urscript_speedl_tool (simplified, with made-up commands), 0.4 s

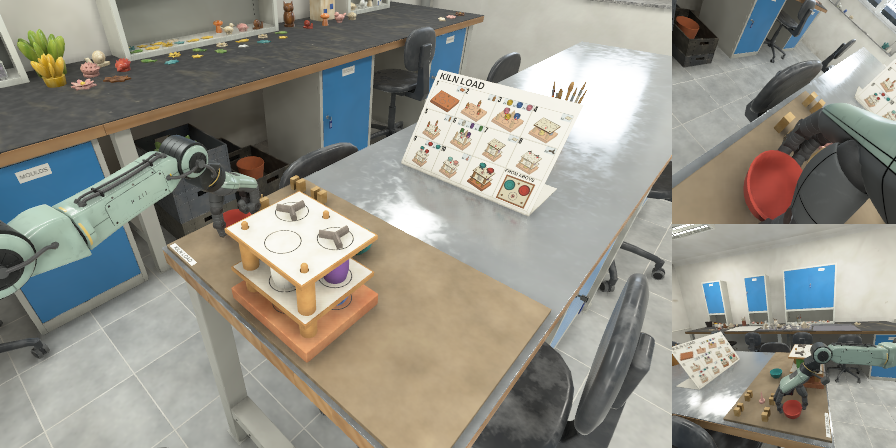R -242 596 820, 0 100 0, 50 0 87, 74, tips 19 6 148, 31 102 150, 8 97 150, -13 49 79. Base. Camera 645, 0 60 80, 100 0 0

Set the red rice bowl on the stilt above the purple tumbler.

speedl(in_tool([0.000, 0.000, -0.050, 0.00, 0.00, 0.00]), a=5)
rq_move(131)
set_thumb([0.001, 0.031, 0.000])
set_index([0.000, -0.012, 0.000])
set_middle([0.000, -0.005, -0.002])
set_ring([0.000, 0.000, -0.010])
set_base([0.000, 0.000, 0.000])
